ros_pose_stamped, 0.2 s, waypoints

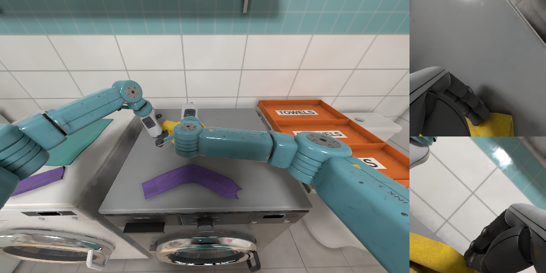R 662 55 97, 65 0 -76, 76 0 65, 0, tips 14 43 123, 20 46 123, 3 56 125. L 693 186 25, 73 -15 -67, 67 38 64, 58, tips 4 17 120, 21 -55 125, 4 -56 125. Base. Head 0 40. Camera 208 0 395, 76 0 -65, 0 -100 0
right_pose: {position: {x: 0.6616, y: 0.0545, z: 0.0966}, orientation: {x: 0.665, y: 0.662, z: 0.244, w: 0.244}}
right_gripper: {position: 0.0000}
right_thumb: {thumb_x: 0.0137, thumb_y: 0.0428, thumb_z: 0.1228}
right_index: {index_x: 0.0205, index_y: 0.0457, index_z: 0.1234}
right_middle: {middle_x: 0.0029, middle_y: 0.0558, middle_z: 0.1249}
left_pose: {position: {x: 0.6927, y: 0.1865, z: 0.0246}, orientation: {x: 0.533, y: 0.742, z: 0.167, w: 0.371}}
left_gripper: {position: 0.0575}
left_thumb: {thumb_x: 0.0035, thumb_y: 0.0170, thumb_z: 0.1196}
left_index: {index_x: 0.0211, index_y: -0.0550, index_z: 0.1251}
left_middle: {middle_x: 0.0042, middle_y: -0.0561, middle_z: 0.1247}
base: {forward: 0.0000, left: 0.0000, turn_left: 0.000}
head: {pan: 0.000, tilt: 0.701}

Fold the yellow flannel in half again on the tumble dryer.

right_pose: {position: {x: 0.6730, y: 0.0435, z: 0.1053}, orientation: {x: 0.661, y: 0.667, z: 0.245, w: 0.241}}
right_thumb: {thumb_x: 0.0189, thumb_y: 0.0704, thumb_z: 0.1088}
right_index: {index_x: 0.0193, index_y: 0.0298, index_z: 0.1142}
right_middle: {middle_x: 0.0048, middle_y: 0.0445, middle_z: 0.1195}
left_pose: {position: {x: 0.6934, y: 0.1865, z: 0.0247}, orientation: {x: 0.533, y: 0.742, z: 0.167, w: 0.371}}
left_gripper: {position: 0.0574}
left_thumb: {thumb_x: 0.0035, thumb_y: 0.0163, thumb_z: 0.1201}
left_index: {index_x: 0.0211, index_y: -0.0554, index_z: 0.1252}
left_middle: {middle_x: 0.0042, middle_y: -0.0571, middle_z: 0.1251}
base: {forward: 0.0006, left: 0.0003, turn_left: 0.000}
head: {pan: 0.002, tilt: 0.701}
